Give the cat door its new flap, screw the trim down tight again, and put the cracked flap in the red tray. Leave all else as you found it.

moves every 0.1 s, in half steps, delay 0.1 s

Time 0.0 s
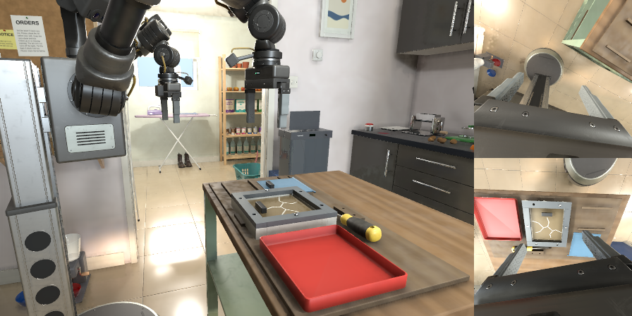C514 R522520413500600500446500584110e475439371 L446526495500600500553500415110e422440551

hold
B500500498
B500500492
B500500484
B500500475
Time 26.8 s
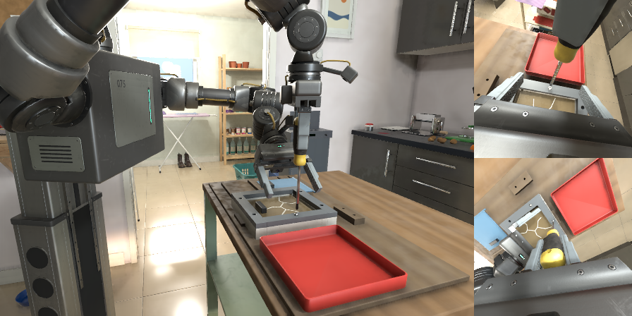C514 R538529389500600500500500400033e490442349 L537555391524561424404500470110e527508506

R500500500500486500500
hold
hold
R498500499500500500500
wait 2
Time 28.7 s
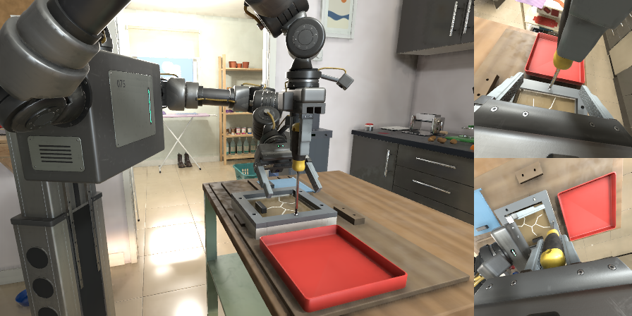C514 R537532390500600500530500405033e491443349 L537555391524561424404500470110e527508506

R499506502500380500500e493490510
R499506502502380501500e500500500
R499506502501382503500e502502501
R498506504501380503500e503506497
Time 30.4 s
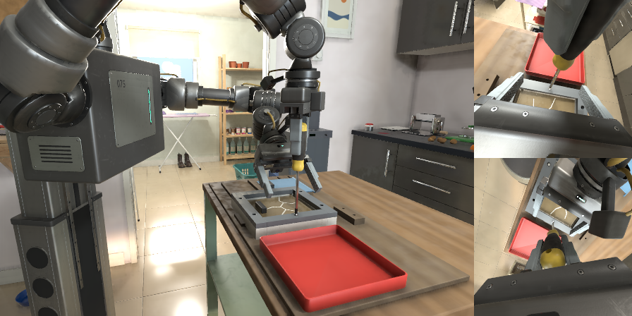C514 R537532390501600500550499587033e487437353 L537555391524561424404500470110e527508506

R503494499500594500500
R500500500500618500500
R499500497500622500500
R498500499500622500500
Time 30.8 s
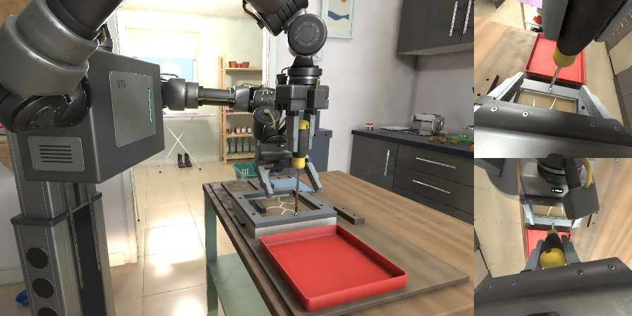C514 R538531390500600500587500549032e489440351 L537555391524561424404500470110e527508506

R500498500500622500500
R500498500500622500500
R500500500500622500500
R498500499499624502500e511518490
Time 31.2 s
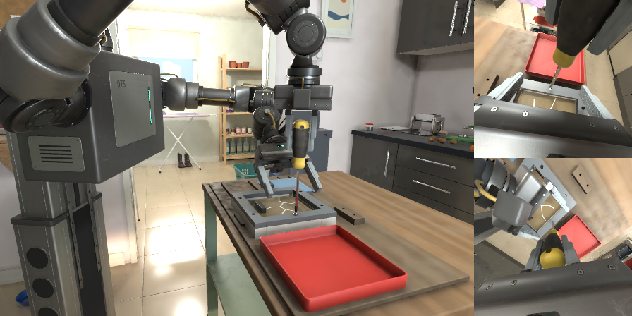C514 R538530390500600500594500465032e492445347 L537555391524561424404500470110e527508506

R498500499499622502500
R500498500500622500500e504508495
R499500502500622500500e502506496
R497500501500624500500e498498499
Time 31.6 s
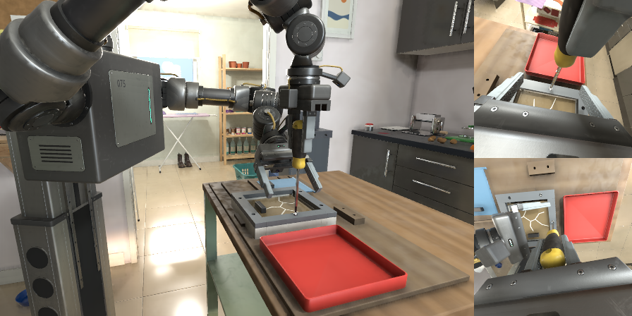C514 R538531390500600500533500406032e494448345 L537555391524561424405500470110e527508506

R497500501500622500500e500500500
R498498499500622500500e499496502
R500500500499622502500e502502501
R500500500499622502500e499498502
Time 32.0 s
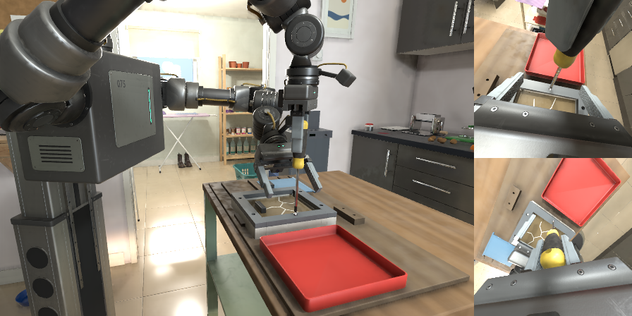C514 R537531390500600500449500414032e494448345 L537555391524561424404500470110e527508506

R499500502500624500500e503504499
R499498502500624500500e498498499
R499498502500624500500e499500502
R500498500500622500500e498496504
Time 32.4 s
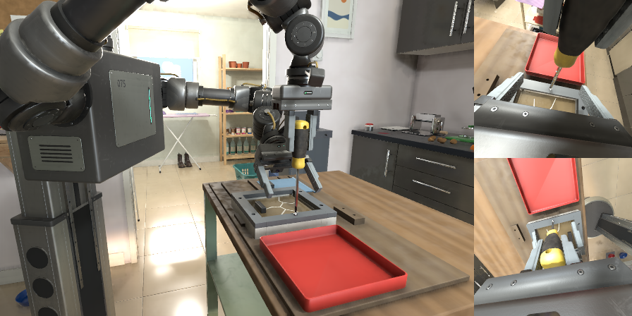C514 R537531390500600500401500484032e494448345 L537555391524561424404500470110e527508506

R500502500500616500500
R500508500500574500500
R500514500502530501500
R500510500
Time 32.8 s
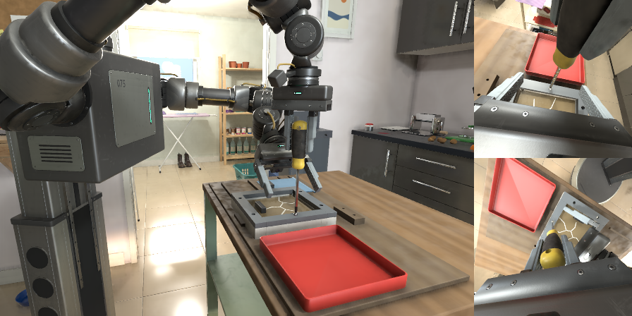C514 R538531390500600500416500555032e495450345 L537555391524561424404500470110e527508506

R499506502500500500500
R499506502500500500500
hold
hold
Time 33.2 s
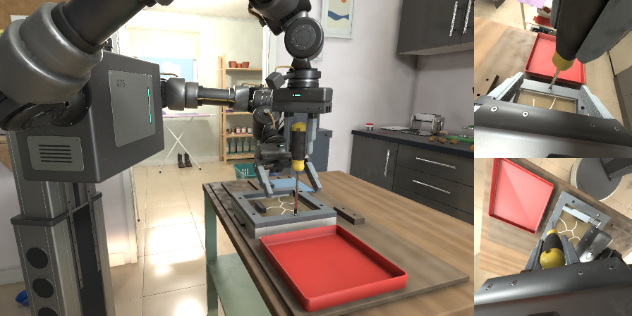C514 R537532390500600500418500557032e495450345 L537555391524561424404500470110e527508506

R500506500502450501500e494490504
R500506500500402500500
R499506502500378500500
R500506500500374500500
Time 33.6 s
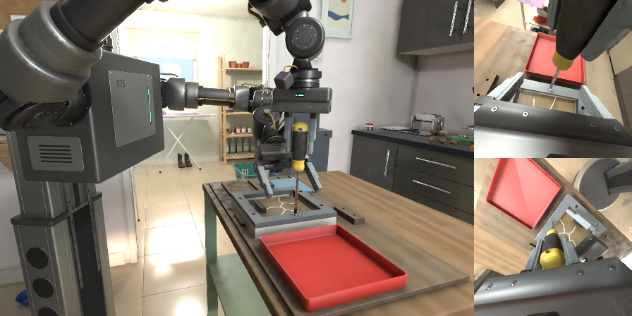C514 R537532390500600500404500529033e494448346 L537555391524561424404500470110e527508506

R500506500500374500500e486478511
R500506500500374500500
R500506500501374498500
R500504500500374500500e486480516
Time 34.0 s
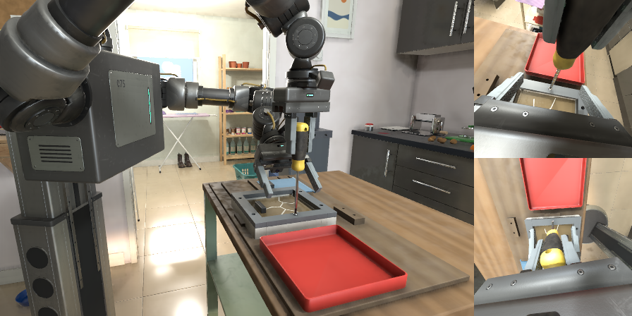C514 R537532390500600500416500445033e492444348 L537555391524561424404500470110e527508506

R503504499500374500500e491488509
R502504501500376500500
R502504501501374498500e500500500
R500504500501372498500e502504495
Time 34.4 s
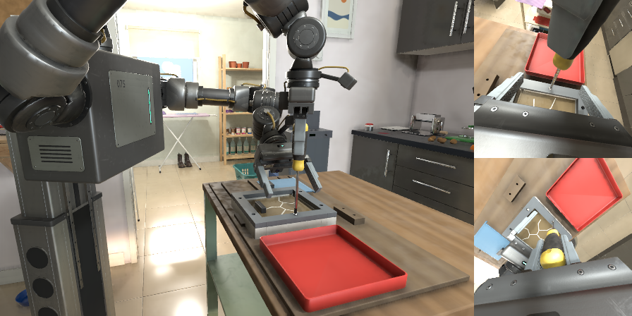C514 R537532390499600500487500401033e490441351 L537555391524561424404500470110e527508506

R502504501503376499500
R503504499502376501500e502502496
R502504501503376499500
R502504501501374498500e502504495
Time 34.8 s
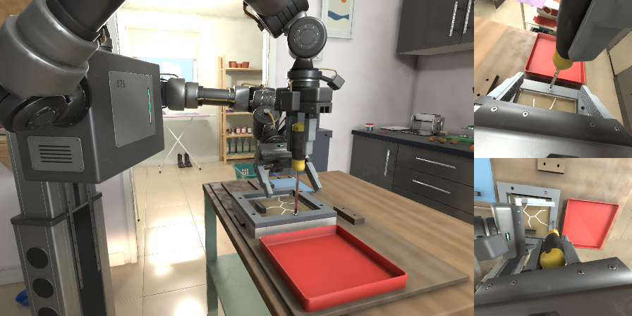C514 R538532390500600500568500427032e489441351 L537555391524561424404500470110e527508506

R501506503501374498500e505506494
R502504501501374498500
R502504501502374501500e502504495
R502506501502374501500
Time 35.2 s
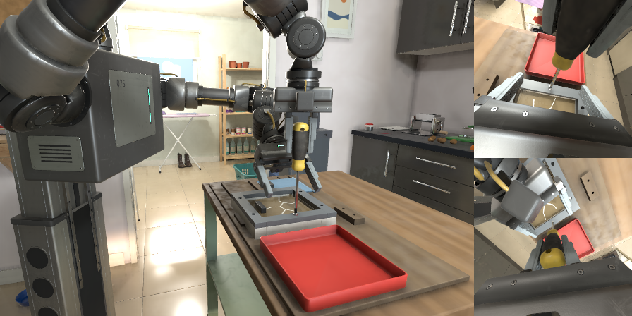C514 R538532390500600500600500505033e489440351 L537555391524561424404500470110e527508506

R501504503502374501500
R499504502503382499500
R499498502501422498500
R499490502501476498500
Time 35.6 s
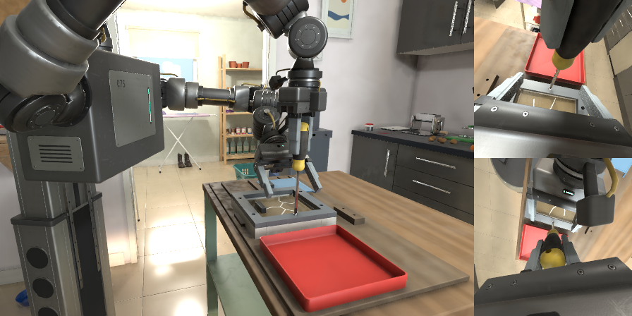C514 R538532390500600500561500579033e488439353 L537555391524561424404500470110e527508506

R502490501502542501500
R500494500502592501500
R499498497499618502500
R501498498500622500500
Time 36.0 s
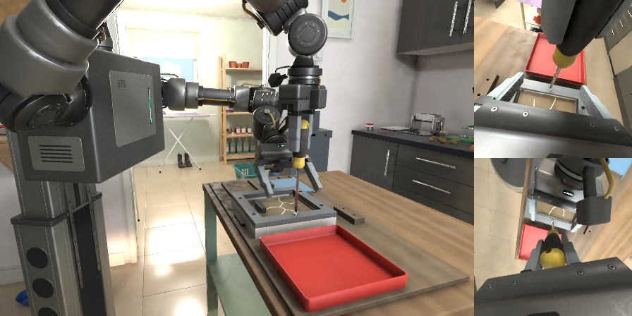C514 R538531390500600501575500566032e488439352 L537555391524561424405500470110e527508506

R500500500500624500500
R500500500500622500500
R498500499499622502500
R498500499499622502500
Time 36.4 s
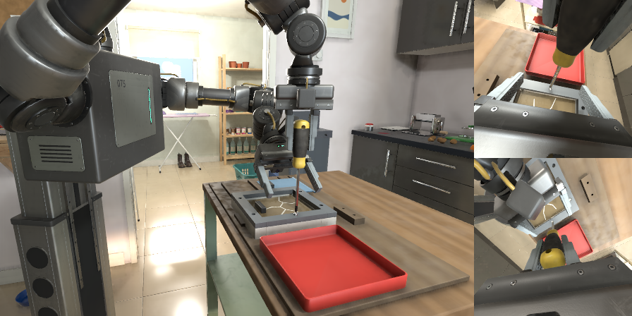C514 R538530390500600501599500485032e491444348 L537555391524561424405500470110e527508506

R498500499500622500500e507512494
R500500500500624500500
R497498501500622500500e507510494
R497498501500624500500e503504497
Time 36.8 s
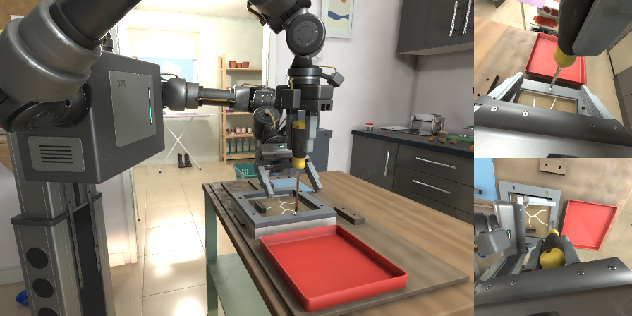C514 R538530390500600501553500415032e493447346 L537555391524561424405500470110e527508506

R498500499499622502500e502502501
R500500500499622502500e501500503
R499500502500624500500e502502501
R499500502500624500500e499498502
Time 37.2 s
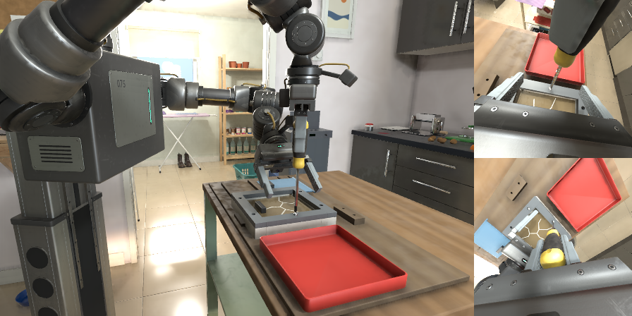C514 R538530390500600500469500405032e494448345 L537555391524561424404500470110e527508506

R498500499500624500500e499498502
R500498500500622500500e499498502
R499498502499622502500e500500500
R499500502499622502500e502502501
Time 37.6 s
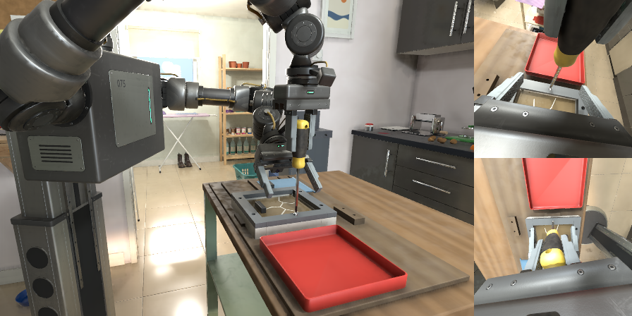C514 R537530390500600500407500463032e494448345 L537555391524561424404500470110e527508506

R500500500500622500500e500502500
R500502500500616500500e498500499
R500506500500576500500
R499512502500530500500
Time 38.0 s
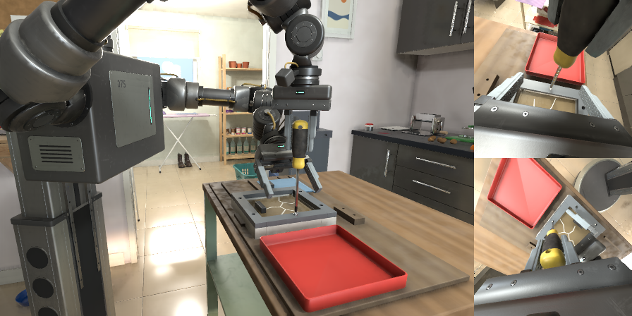C514 R538531390500600500411500545032e494448346 L537555391524561424405500470110e527508506

hold
R500504500502500501500
hold
hold
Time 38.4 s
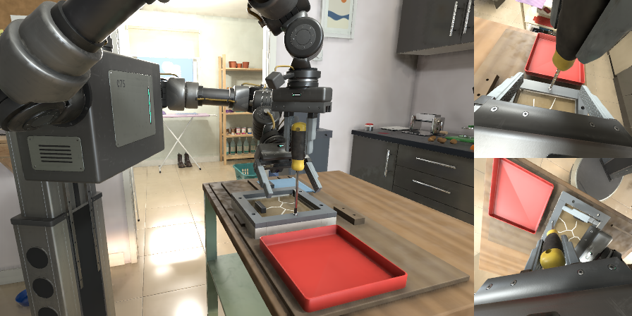C514 R537532390500600500418500557032e495449346 L537555391524561424404500470110e527508506

hold
R499506502500450500500
R499506502500402500500
R500506500500378500500e486478511
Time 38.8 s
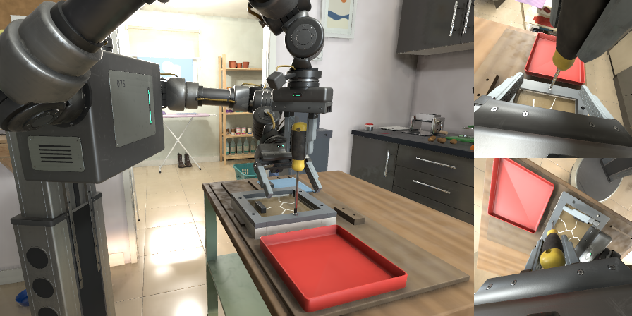C514 R537532390500600500412500548032e494449346 L537555391524561424404500470110e527508506

R500506500502376501500
R500506500500374500500
R500506500500374500500
R500506500500374500500e485476518
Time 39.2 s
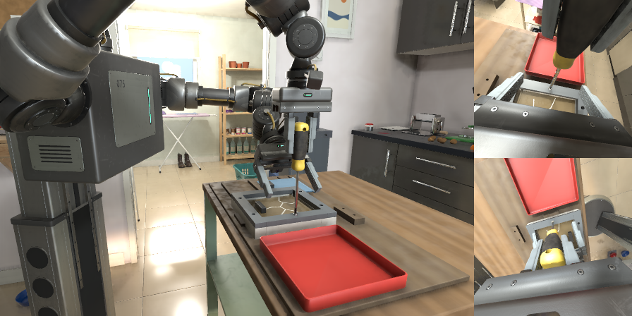C514 R537532390500600500406500465032e492444348 L537555391524561424404500470110e527508506

R500506500500374500500e489484510
R500506500501374498500
R503506499500374500500e501502498
R503506499502374501500
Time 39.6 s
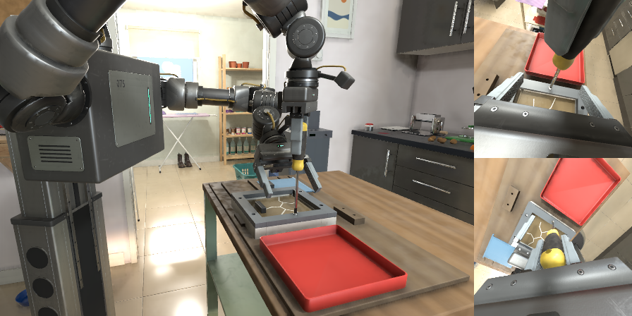C514 R537532390500600500466500406032e489441351 L537555391524561424405500470110e527508506

R502506501503374499500e502504496
R502506501501376498500e503506493
R501506503501374498500
R502506501503374499500e502504495
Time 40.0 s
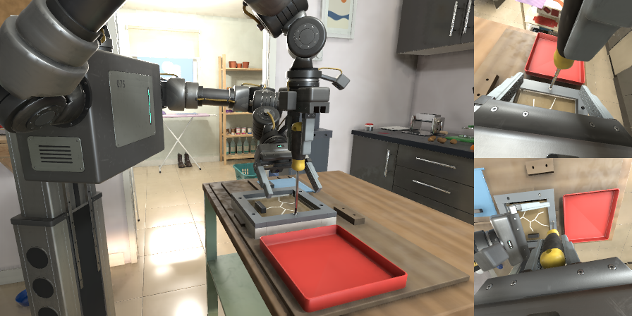C514 R537532390500600500551500414032e489441351 L537555391524561424404500470110e527508506

R502506501503374499500e502504495
R502506501503374499500e503506493
R501506503502376501500e504504495
R501506503502374501500e503504497
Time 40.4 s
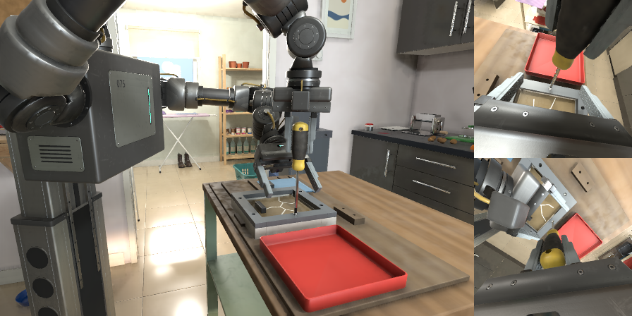C514 R537532390500600500599500483032e489440351 L537555391524561424404500470110e527508506

R501506503502374501500e504504495
R501506503502374501500
R501504503502382501500
R499498502502422501500
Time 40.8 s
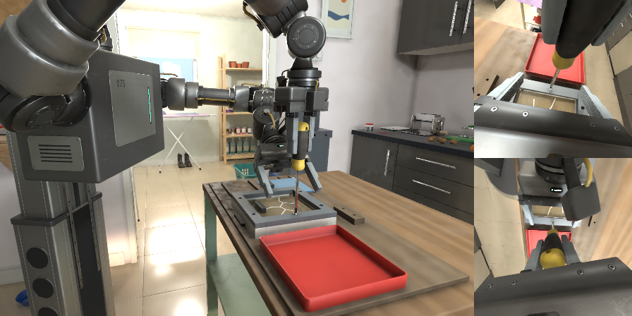C514 R538532390500600499576500565032e489440352 L537555391524561424404500470110e527508506

R499490502502474501500
R499490502502540501500
R500492500502592501500
R499498497500618500500
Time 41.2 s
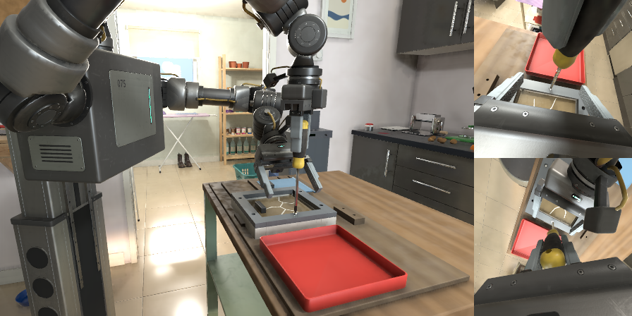C514 R538530390500600500560500580032e488439352 L537555391524561424405500470110e527508506

R501500498500622500500
R500500500500624500500
R500500500500622500500
R498500499500622500500
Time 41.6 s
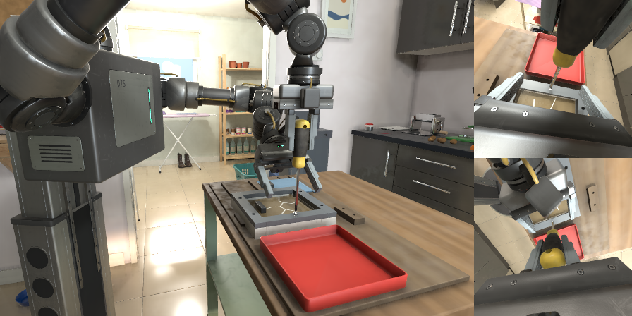C514 R538530390500600501600500507032e491443348 L537555391524561424405500470110e527508506

R498500499499622502500e510516493
R498500499499622502500
R499500502500624500500e509514495
R500500500500624500500e502504496
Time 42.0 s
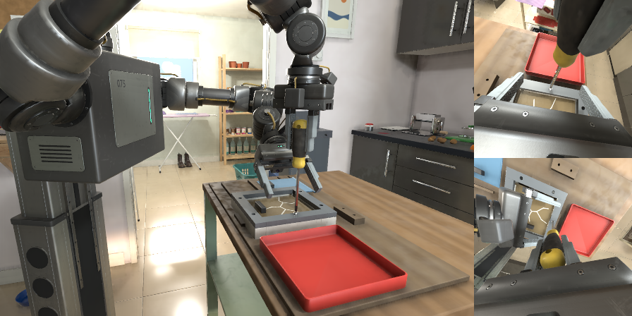C514 R538530390500600500570501429032e494447346 L537555391524561424405500470110e527508506

R498498499500622500500
R497498501500622500500e499498502
R497500501499624502500e499498502
R499500502499624502500e498496505
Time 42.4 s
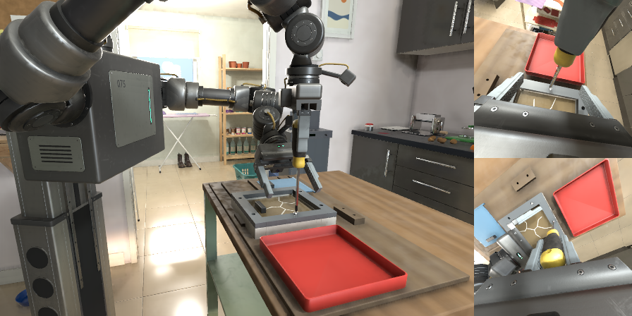C514 R537530390500600501491501400032e494448345 L537555391524561424404500470110e527508506

R499500502500624500500e502502501
R500500500500622500500e500500500
R498498499500624500500e501502498
R500498500500624500500e499500502
